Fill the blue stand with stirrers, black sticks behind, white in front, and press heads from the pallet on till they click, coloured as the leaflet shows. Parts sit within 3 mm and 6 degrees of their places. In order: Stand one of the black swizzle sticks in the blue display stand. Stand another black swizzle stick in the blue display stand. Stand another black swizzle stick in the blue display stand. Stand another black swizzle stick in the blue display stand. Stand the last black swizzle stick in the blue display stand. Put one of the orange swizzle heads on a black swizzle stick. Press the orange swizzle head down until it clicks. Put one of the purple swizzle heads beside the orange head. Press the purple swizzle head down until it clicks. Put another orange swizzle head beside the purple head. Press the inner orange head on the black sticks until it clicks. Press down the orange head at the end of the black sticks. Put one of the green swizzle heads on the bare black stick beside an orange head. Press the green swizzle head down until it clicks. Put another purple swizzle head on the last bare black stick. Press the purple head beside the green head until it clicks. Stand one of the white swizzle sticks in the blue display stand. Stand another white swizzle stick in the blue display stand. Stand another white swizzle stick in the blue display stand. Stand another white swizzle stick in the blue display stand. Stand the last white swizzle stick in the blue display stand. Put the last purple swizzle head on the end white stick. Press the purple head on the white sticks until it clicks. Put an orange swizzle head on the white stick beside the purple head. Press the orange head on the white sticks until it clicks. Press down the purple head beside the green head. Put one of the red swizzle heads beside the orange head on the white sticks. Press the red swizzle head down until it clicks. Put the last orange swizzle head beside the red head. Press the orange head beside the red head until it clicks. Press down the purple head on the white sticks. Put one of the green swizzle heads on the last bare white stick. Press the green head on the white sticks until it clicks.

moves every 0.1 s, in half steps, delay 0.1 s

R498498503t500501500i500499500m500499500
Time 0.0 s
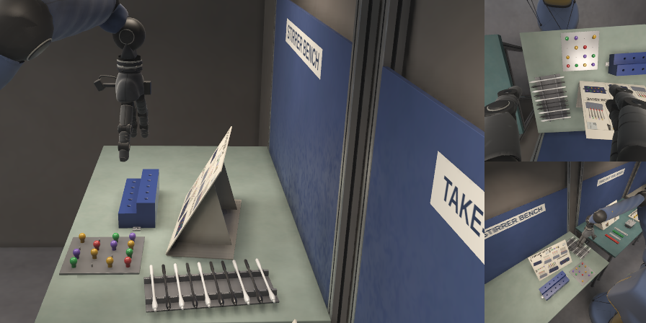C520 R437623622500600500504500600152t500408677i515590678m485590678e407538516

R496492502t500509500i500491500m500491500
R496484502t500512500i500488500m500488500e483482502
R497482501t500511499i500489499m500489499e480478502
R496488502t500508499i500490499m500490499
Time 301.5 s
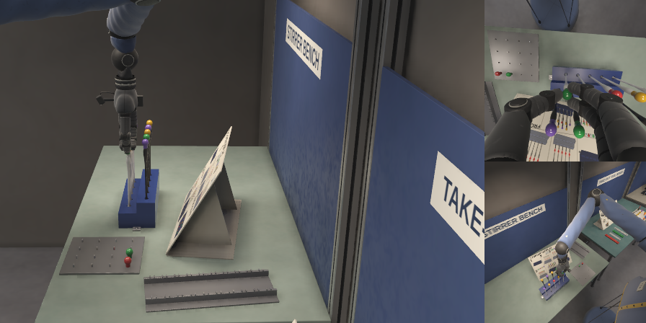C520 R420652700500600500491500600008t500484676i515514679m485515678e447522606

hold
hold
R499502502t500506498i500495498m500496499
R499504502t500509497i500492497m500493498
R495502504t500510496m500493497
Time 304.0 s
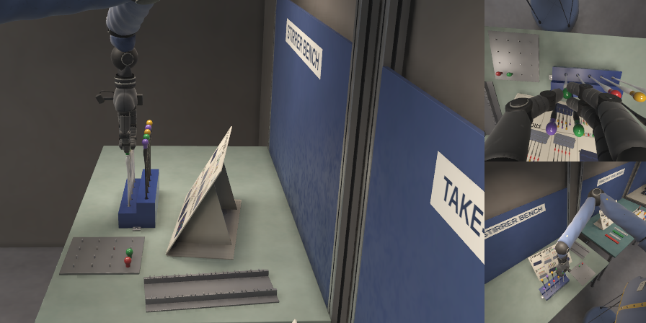C520 R420651700500600500491500600005t500485677i515511678m485513679e446522607

Rt500505498i500498499m500496498
Rt500510497i500496498m500494498
Rt500507497i500497498m500495498
Rt500506498i500496499m500494498
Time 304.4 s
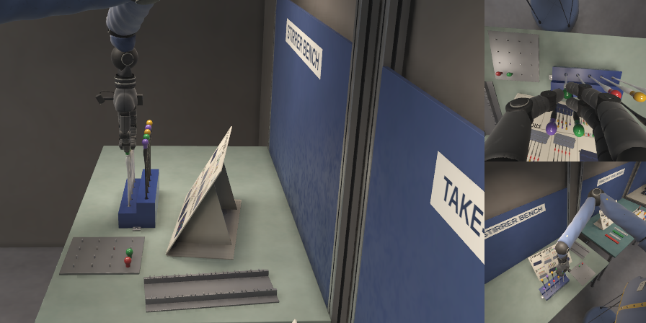C520 R420651700500600500491500600002t500487676i515509677m485512678e446522607

R497500501i500496499
R497504501m500493498
R497510501t500506498
R497514501t500507497i500496498m500493497
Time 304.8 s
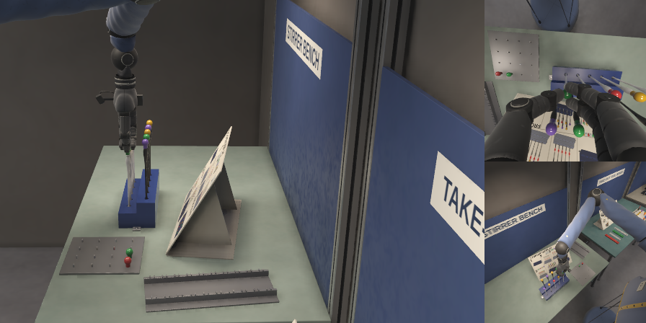C520 R420652700500600500491500600001t500487676i515509677m485512678e447523607

R497516501t500508497m500492497
R496516500
R496514500
hold
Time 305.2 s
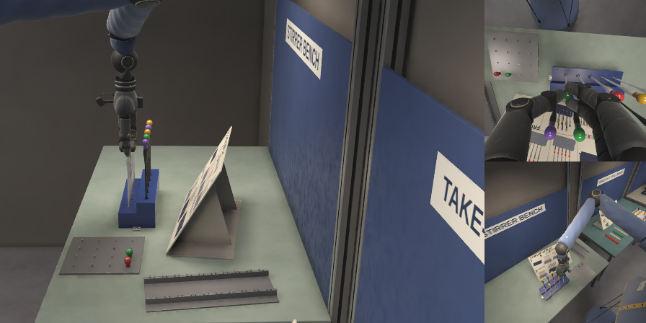C520 R420654701500600500491500600000t500487676i515508677m485511678e447524607

hold
R497508501
R498506503t500506498i500497499m500495498
Rt500502500i500499500m500498500
Rt500499500i500501500m500501500
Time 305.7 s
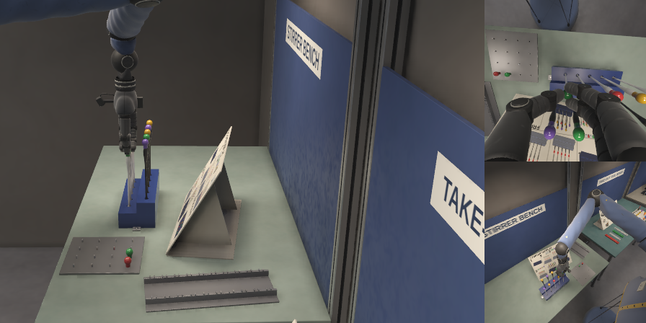C520 R420654701500600500491500600001t500487676i515508677m485512678e447524607

Rt500498500i500502500m500502500
Rt500497500i500504500m500504500
Rm500503500
hold
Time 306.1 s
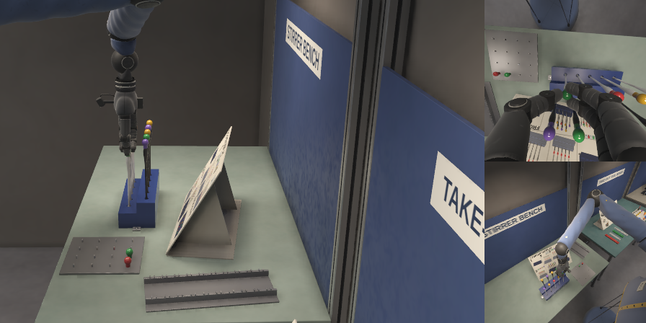C520 R420654701500600500491500600007t500483676i515511676m485515677e447524607

Rt500500499m500501500
Rt500500499i500501500
R497492501
R497486501t500498499i500503500m500502500
R497476501t500498500
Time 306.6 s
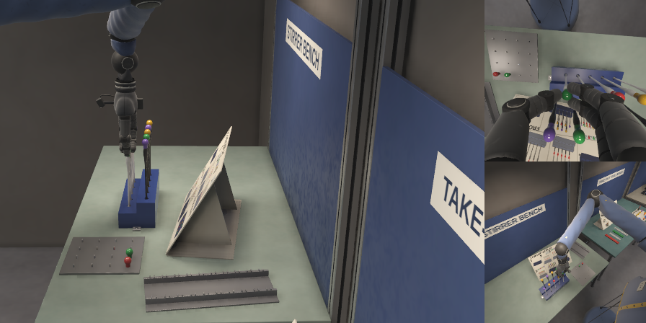C520 R420654701500600500491500600009t500483676i515513677m485516677e447524607

R497470501t500499501i500504501
R496454502t500499501e494470490
R496440502t500494501i500508501m500506501e492460491
R503428506t500486501i500515501m500514501e490454490
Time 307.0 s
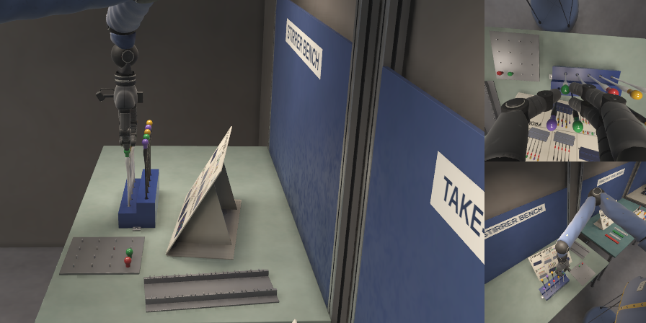C520 R420646701500600500491500600014t500481676i515517677m485518677e445517605

R514424512t500479500i500522500m500522500e490456490
R529428521t500483500i500518500e490462494
R543438529e491468504
R554452538m500504500e492474514
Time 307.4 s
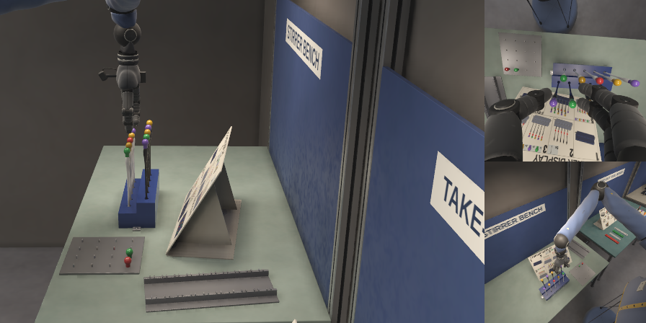C520 R424632704500600500491500600056t500460677i515538678m485538678e443508605

R560460544e487462527
R560472544e483454534
R557476542e487468534
R547484531e495490525
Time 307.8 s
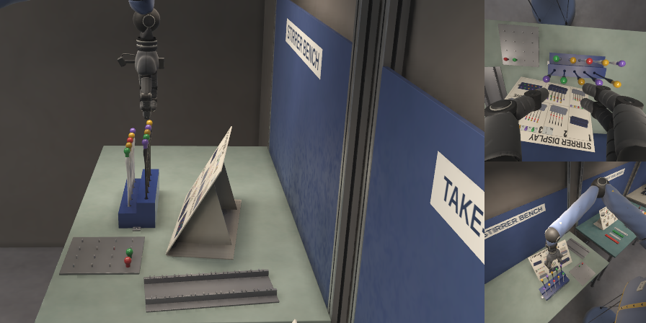C520 R438624712500600500491500600060t500458677i515540678m485540678e440500612

R531490522e499502513
R516494512
hold
hold
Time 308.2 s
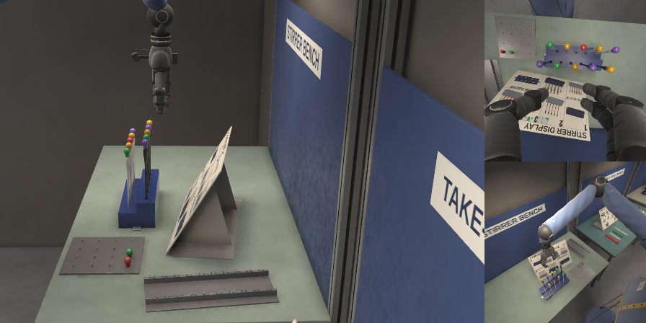C520 R444623716500600500491500600060t500458677i515540678m485540678e440500614

hold
hold
hold
hold
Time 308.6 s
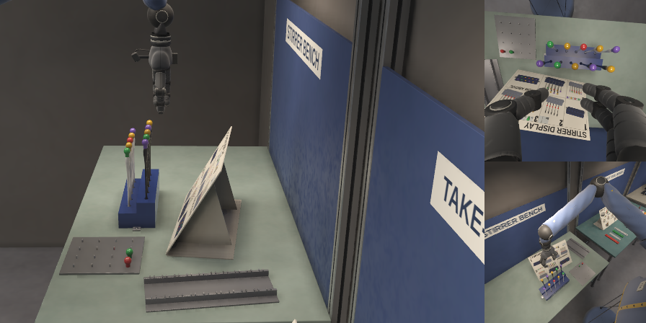C520 R444623716500600500491500600060t500458677i515540678m485540678e440500614

hold
hold
hold
hold
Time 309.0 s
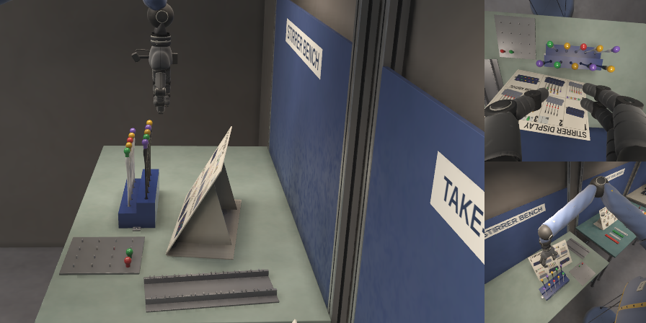C520 R444623716500600500491500600060t500458677i515540678m485540678e440500614

hold
hold
hold
hold
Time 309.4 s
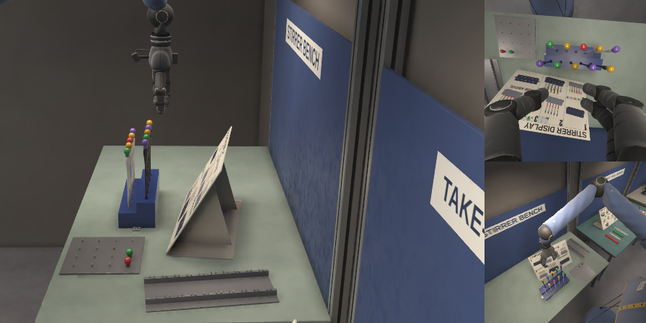C520 R444623716500600500491500600060t500458677i515540678m485540678e440500614

done
